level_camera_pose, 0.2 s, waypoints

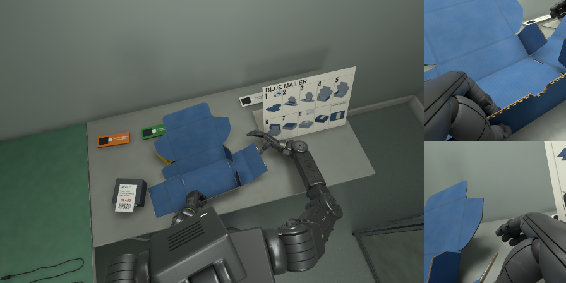R 150 1066 450, -89 39 -22, -32 -21 92, 81, tips 14 -21 98, 17 89 104, 3 90 105, -10 90 102, -23 86 87. L -70 1106 217, 44 88 17, 24 7 -97, 0, tips 13 -24 104, 17 -34 102, 4 -34 101, -10 -39 102, -23 -40 91. Base. Camera 1947, -3 92 40, 100 3 0
R538766362411539478468479592081t500500500i500500500m500500500r500500500l500500500 L482776304544588517524507403000t500500500i500500500m500500500r500500500l500500500 B500500500

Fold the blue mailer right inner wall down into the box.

R534769363409529470473515595081t501509505l500502498 L482777304544588517524507403000t502470487i498514492m501508495r500499500l500499501
